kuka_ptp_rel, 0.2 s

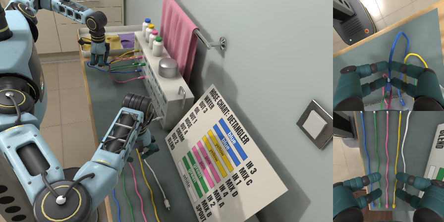R joints 75 76 -79 131 85 -90 55, 362 -261 907, 0 0 -100, 100 0 0, 24, tips 19 -20 109, 19 20 109, -19 20 109, -19 -20 109. L joints 45 86 -55 132 81 -84 -71, 345 312 873, 0 0 -100, 44 90 0, 0, tips 19 8 110, 19 -7 109, -19 -12 109, -19 13 109. Torso joints 659. Base. Camera 224 -723 1590, 31 65 -69, 93 -34 10

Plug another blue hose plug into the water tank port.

L: PTP_REL {A1 1.80, A2 -0.29, A3 2.19, A4 -6.79, A5 2.79, A6 -2.67, A7 0.77}
